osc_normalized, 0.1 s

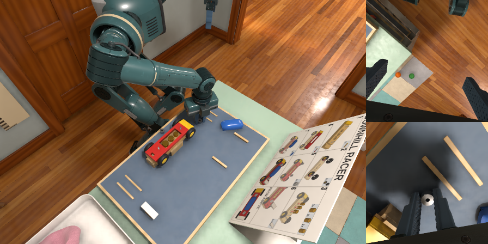R 374 -334 38, 0 0 -100, 86 52 0, 19. L 352 -15 272, 0 0 -100, 0 100 0, 110. Base. Camera 420 -870 758, -12 58 -81, 98 20 0

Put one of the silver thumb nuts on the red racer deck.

[0.000, 0.000, 0.000, 0.000, 0.000, 0.000, 0.80, 0.000, 0.000, 0.000, 0.000, 0.000, 0.000, -1.00, 0.000, 0.000, 0.000]
